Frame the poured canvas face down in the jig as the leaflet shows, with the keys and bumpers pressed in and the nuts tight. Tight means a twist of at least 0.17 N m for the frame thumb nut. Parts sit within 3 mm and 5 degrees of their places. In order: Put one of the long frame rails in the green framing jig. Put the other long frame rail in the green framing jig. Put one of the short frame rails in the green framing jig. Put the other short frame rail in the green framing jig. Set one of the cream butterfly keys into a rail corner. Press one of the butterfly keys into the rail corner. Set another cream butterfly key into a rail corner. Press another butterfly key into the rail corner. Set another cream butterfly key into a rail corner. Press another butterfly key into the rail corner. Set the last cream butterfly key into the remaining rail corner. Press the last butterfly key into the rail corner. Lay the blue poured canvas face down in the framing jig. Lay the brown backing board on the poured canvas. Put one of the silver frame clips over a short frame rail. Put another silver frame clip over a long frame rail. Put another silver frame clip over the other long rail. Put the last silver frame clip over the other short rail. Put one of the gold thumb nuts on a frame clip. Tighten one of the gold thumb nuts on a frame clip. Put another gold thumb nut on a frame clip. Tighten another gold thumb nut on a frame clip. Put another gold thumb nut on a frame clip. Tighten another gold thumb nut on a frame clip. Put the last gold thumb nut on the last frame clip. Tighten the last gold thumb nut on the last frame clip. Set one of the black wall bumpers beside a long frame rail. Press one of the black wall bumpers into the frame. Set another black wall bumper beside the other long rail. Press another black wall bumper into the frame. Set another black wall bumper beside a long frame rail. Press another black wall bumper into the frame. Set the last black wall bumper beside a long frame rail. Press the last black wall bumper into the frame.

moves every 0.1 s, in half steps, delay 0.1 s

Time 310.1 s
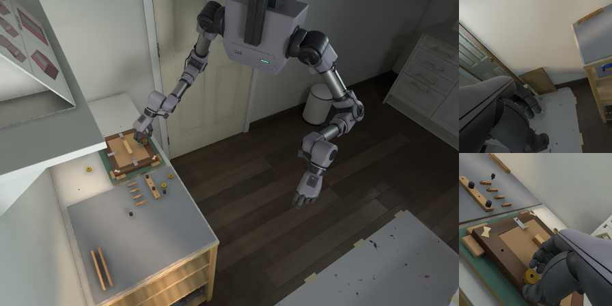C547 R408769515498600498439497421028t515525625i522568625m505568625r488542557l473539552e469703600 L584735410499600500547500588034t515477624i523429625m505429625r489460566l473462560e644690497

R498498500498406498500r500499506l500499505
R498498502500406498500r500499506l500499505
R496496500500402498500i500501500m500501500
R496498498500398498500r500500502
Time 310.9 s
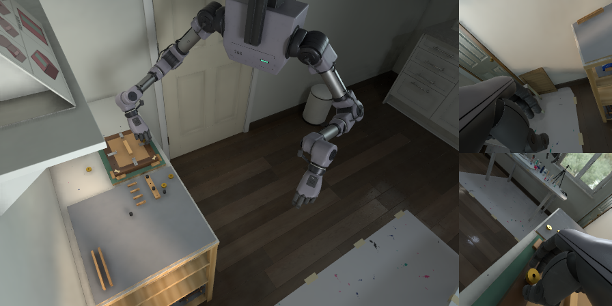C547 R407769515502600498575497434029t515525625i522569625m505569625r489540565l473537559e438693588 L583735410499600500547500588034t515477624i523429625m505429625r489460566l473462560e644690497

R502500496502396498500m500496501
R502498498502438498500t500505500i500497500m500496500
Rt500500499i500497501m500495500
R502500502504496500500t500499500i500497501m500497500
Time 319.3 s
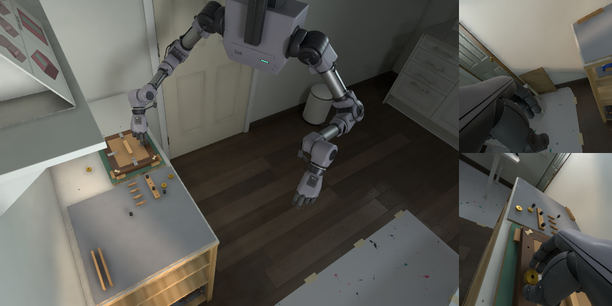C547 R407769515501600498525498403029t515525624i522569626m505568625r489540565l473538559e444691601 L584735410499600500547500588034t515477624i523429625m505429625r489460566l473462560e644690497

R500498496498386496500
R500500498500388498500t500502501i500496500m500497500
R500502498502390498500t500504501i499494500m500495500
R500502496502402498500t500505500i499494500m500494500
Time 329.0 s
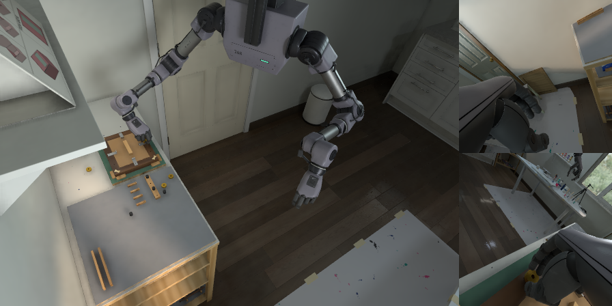C547 R407769515503600499579497439018t514530624i522563625m505563625r489540559l473538555e438695582 L584735410499600500547500588034t515477624i523429625m505429625r489460566l473462560e644690497

R502502502498608500500t502509498r500501498l500501498
R502502502498602500500i500494498m500495498l500501498
R502502500498598500500
R502502500498594502500
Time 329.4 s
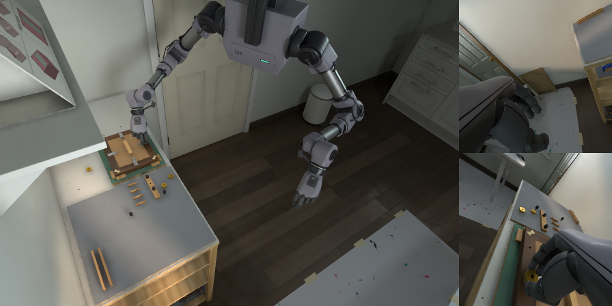C547 R407769515501600498513498401017t515531624i522563625m505562625r488542556l473539552e444692601 L584735410499600500547500588034t515477624i523429625m505429625r489460566l473462560e644690497

R502502498498592502500
R502502498498596502500
R502500498500602502500
R502500498500566504500t501505499i500497500m500498499r500501500l500501500
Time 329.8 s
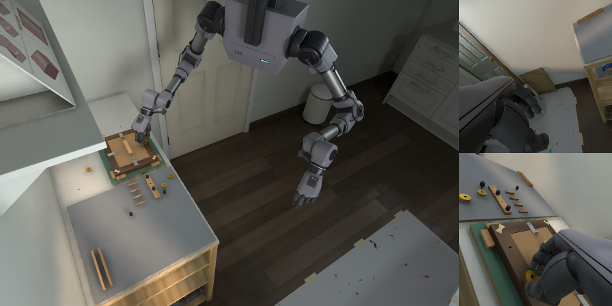C547 R407769515500600497445497416017t514530624i522563625m505562625r488542556l472539551e464700602 L584735410499600500547500588034t515477624i523429625m505429625r489460566l473462560e644690497

R500500500500486504500t501500500i500501500m500499500r500501500l500501500
R498500504500426502500t501499500m500500499r500499500l500499500
R498498504500404500500t500499500i500502500m500501500r500499500l500499500
R500496500500400500500t499499500i500501500
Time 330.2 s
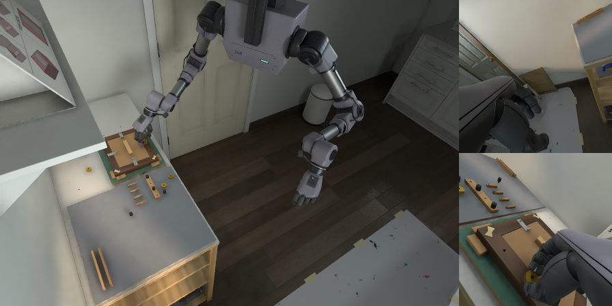C547 R408769515499600497443497418019t515529624i522563625m505563625r488542556l472540551e465701602 L584735410499600500547500588034t515477624i523429625m505429625r489460566l473462560e644690497

R500498500500404500500i500501500m500502500
R498498502500402498500t500496500i500503500m500504500
R498496500500398498500t500497500i500502500
R498496498500396498500
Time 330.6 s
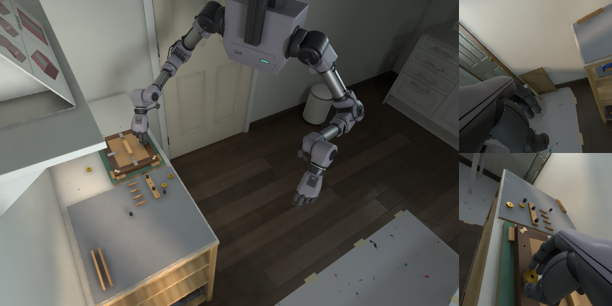C547 R407769515500600498511498401023t514528624i522566625m505565625r488542556l472539551e445691602 L584735410499600500547500588034t515477624i523429625m505429625r489460566l473462560e644690497

R500500498500398498500t500499500i500501500m500502500r500499503l500499503
R500502498500396498500r500499505l500499505
R500502496500396498500i500502500r500499507
R500502498502410498500r500499506l500500504
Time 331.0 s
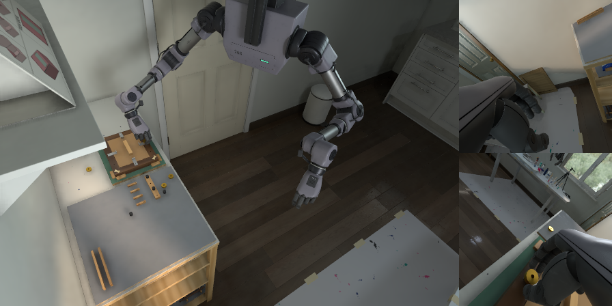C547 R407769515502600498577497437027t514525624i522567625m505568625r488541559l473538554e437695584 L584735410499600500547500588034t515477624i523429625m505429625r489460566l473462560e644690497

R502506498504446498500l500500503
R502508500r500500502
R500506502l500500502
Rr500500501
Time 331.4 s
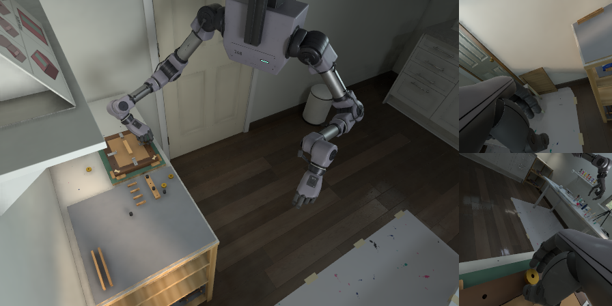C547 R407770514503600499596497473028t514525624i522569625m505569625r489540565l473538558e438698568 L584735410499600500547500588034t515477624i523429625m505429625r489460566l473462560e644690497

hold
hold
R500500502498498500500
Rt501501500
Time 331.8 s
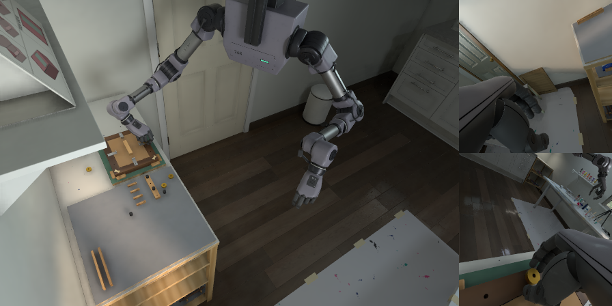C547 R407771515503600500596497473028t514525624i522569625m505569625r489540566l473538560e438698567 L584735410499600500547500588034t515477624i523429625m505429625r489460566l473462560e644690497

Rt501505500i500497500m500496500
R502500500
Rt500504500i500497500m500496500
Rt500504500i500497500m500496500
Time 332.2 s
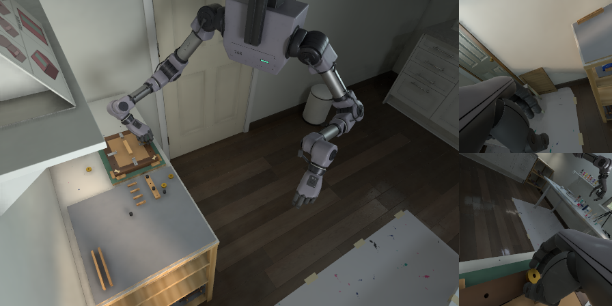C547 R407771515503600499597497474022t515529624i522567625m505566625r489540566l473538560e438698568 L584735410499600500547500588034t515477624i523429625m505429625r489460566l473462560e644690497

Rt500499500i500497500m500496500
Ri500497500m500501500
R500502500i500496501
Rt501514497i500497499m500494498r500500499l500500499
R500500500500510500500t502523493i499492497m500489496r500500497l500500497
R500500500500520500500t501516495i500495497m500492497
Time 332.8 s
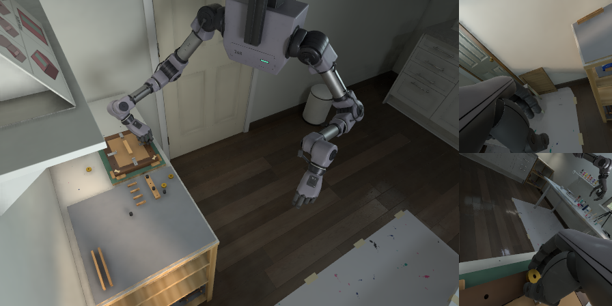C547 R407771515503600499597497474019t515530624i522563626m505564625r489540566l473538560e438698568 L584735410499600500547500588034t515477624i523429625m505429625r489460566l473462560e644690497

R500500500500524498500t502518494i499492497m500491496r500500497l500500498
R500500500500524498500t503521493i499491497m500489496r500500497l500500498
R500498500500524500500t504524491i499489497m500488495l500500498
R502498500500526500500t505527489i499488496m500486494r500500497l500500498
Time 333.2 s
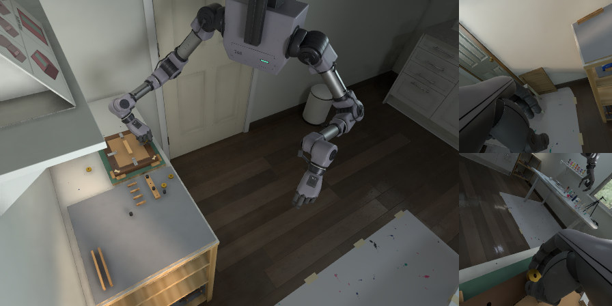C547 R407771515504600499591496459016t514531624i522562624m505563625r489540562l473538556e438697573 L584735410499600500547500588034t515477624i523429625m505429625r489460566l473462560e644690497

R502500500498526500500t506530487i499487495m500484493l500500498
R500500498498524500500t507531487i499486495r500501497l500501498
R500500498500524500500t507531486l500501498
R500500498500526500500l500501498
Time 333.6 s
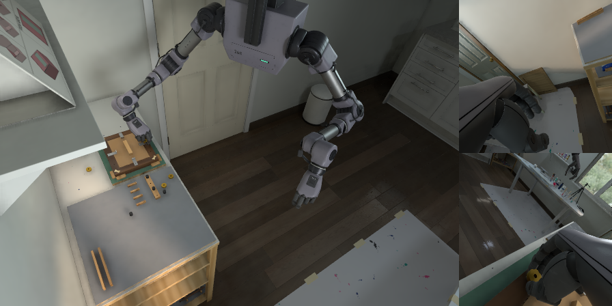C547 R407771515503600498582496443015t513532624i522562625m505563625r489540558l473538554e438696580 L584735410499600500547500588034t515477624i523429625m505429625r489460566l473462560e644690497

R500500500498526500500r500501499l500501498
R500500500500524500500
R500500498500524500500
R500500498500524500500t509530487m500483492r500501499
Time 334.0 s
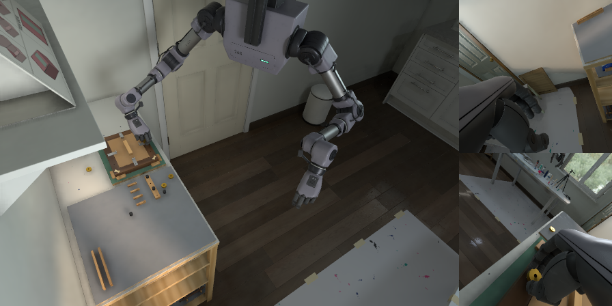C547 R408771515503600498570496429015t512533624i522562625m505563625r488542557l472540551e438694586 L584735410499600500547500588034t515477624i523429625m505429625r489460566l473462560e644690497

R500500498500526500500
R500500498498526500500
R500500498498526502500
R500500498500526502500t509531486
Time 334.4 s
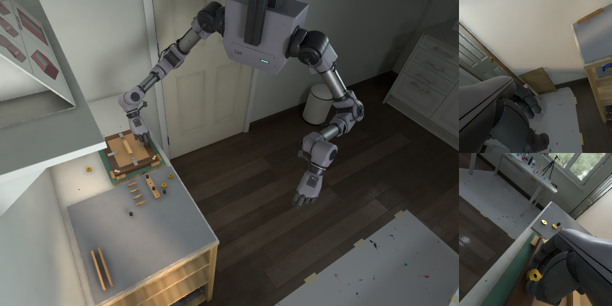C547 R408771515503600497556496418015t513532624i522562625m505563625r488543556l472540551e439693591 L584735410499600500547500588034t515477624i523429625m505429625r489460566l473462560e644690497

R500500500500526500500
R500500500500524500500
R500500500500514500500
Rt511531486
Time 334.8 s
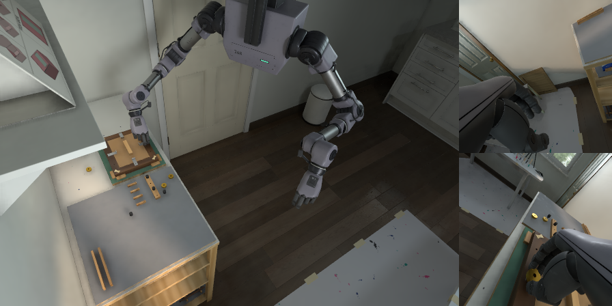C547 R407771515502600497542496409015t512532624i522562625m505562625r488543556l472540551e441692596 L584735410499600500547500588034t515477624i523429625m505429625r489460566l473462560e644690497

hold
R500500500500502500500
hold
Rt509524491i499489496m500488495
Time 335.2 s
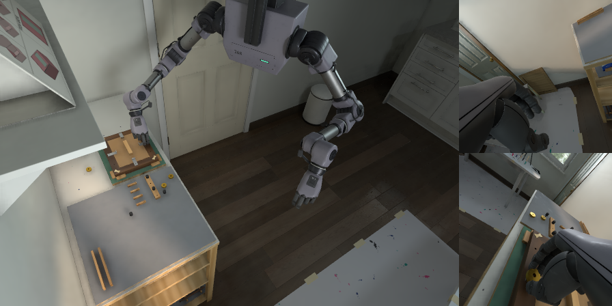C547 R407771515502600497539496408015t513532624i522563625m505562625r488543556l472540551e441692596 L584735410499600500547500588034t515477624i523429625m505429625r489460566l473462560e644690497

Rt503509498i500496499m500496499
Rt500499500i500501500m500501500
hold
Rt501500500i500501500
Rt501500500m500501500
Rt501498500i500503500m500503500
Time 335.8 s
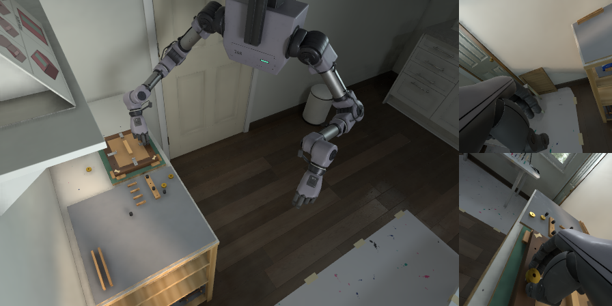C547 R407771515502600497538496408020t512530624i522565625m505564625r488543556l472540551e441692596 L584735410499600500547500588034t515477624i523429625m505429625r489460566l473462560e644690497

Rt502493500i501507500m500507500r500499503l500499502
Rt502493500m500505500r500498506l500499504
Rt502496500i500503500r500497506l500499504
Ri500499500r500499506l500499505
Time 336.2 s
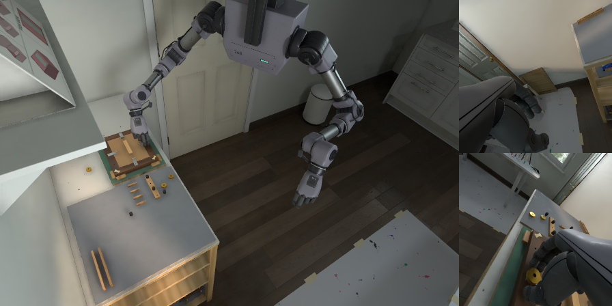C547 R407771515502600497538496408032t514523624i523571625m505570625r489541560l473539554e441692596 L584735410499600500547500588034t515477624i523429625m505429625r489460566l473462560e644690497

Rt501501500r500500504l500499504
R500496500r500500503l500499503
R500480500
R498466500r500500501l500500501
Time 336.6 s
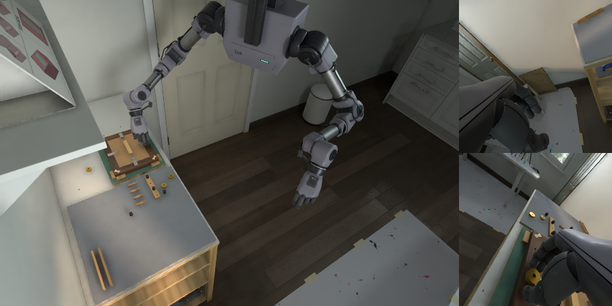C547 R408771515502600497538496408031t515524624i523570625m505570625r489540565l473538558e441692596 L584735410499600500547500588034t515477624i523429625m505429625r489460566l473462560e644690497

R498472498
hold
hold
hold
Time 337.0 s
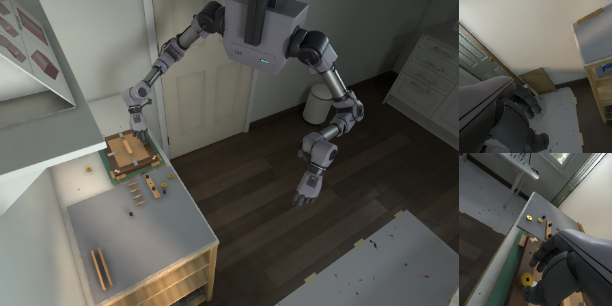C547 R407766514501600497538496408031t515524624i523570625m505570625r489540566l473538559e439689599 L584735410499600500547500588034t515477624i523429625m505429625r489460566l473462560e644690497

hold
hold
R498488502
R500478502
R500482502
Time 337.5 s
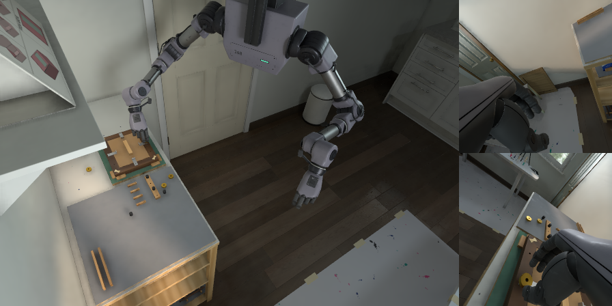C547 R407764515501600497538496408031t515524624i523570625m505570625r489540566l473538559e438688599 L584735410499600500547500588034t515477624i523429625m505429625r489460566l473462560e644690497

hold
hold
hold
B500500501
B499496509
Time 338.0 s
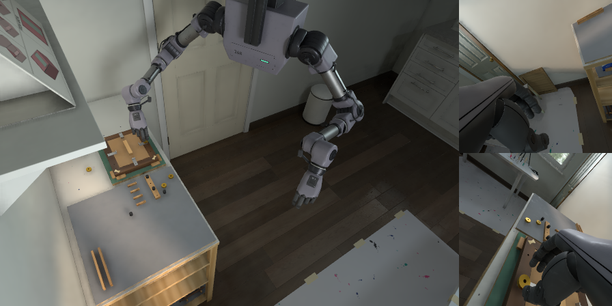C547 R407762515502600497538496408031t515524624i523570625m505570625r489540566l473538559e437686601 L584735410499600500547500588034t515477624i523429625m505429625r489460566l473462560e644690497

B498489525
B496481542
B495475554
B494471564
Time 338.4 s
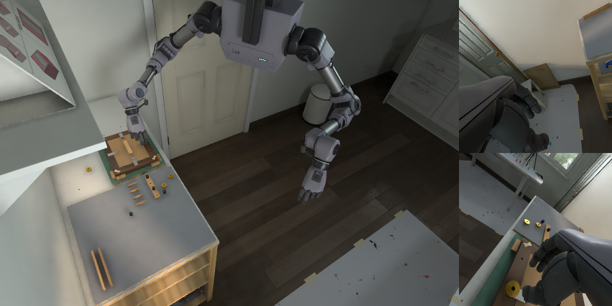C547 R406763506502600497546496411031t515524624i523570625m505570625r489540566l473538559e430686596 L591735418499600500539500592034t515477624i523429625m505429625r489460566l473462560e644690507

B494470566
B495472562
B496475555
B496481542
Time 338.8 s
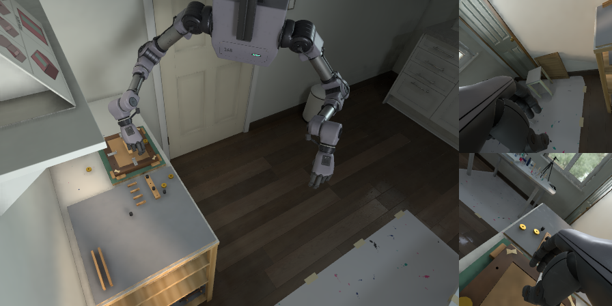C547 R406763489502600497562497422031t515524624i523570625m505570625r489540566l473538559e412686581 L604735437499600500521501598034t515477624i523429625m505429625r489460566l473462560e639689535

B497488526
B499496509
hold
hold
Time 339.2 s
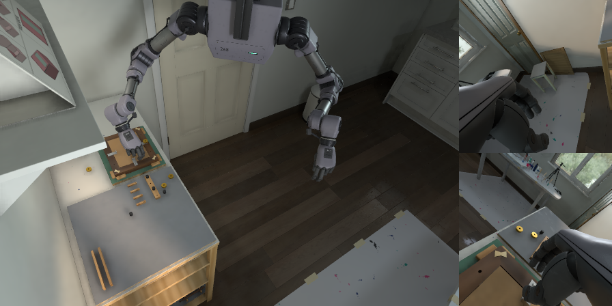C547 R406762483503600497567496426031t515524624i523570625m505570625r489540566l473538559e405686574 L607735445499600500514501599034t515477624i523429625m505429625r489460566l473462560e635690547

hold
hold
hold
R511496489500492500500t500498500i500502500m500502500
R524492476500482500500
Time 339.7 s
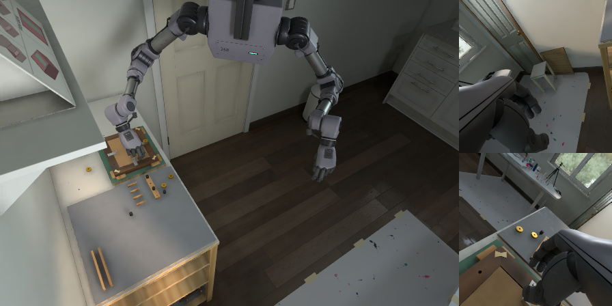C547 R406763483503600497567496426031t515524624i523570625m505570625r489540566l473538559e405686574 L608735444499600500514500599034t515477624i523429625m505429625r489460566l473462560e635690547

R540492456500468500500
R551496443500456500500
R561498432500450500500
R567500431500448500500
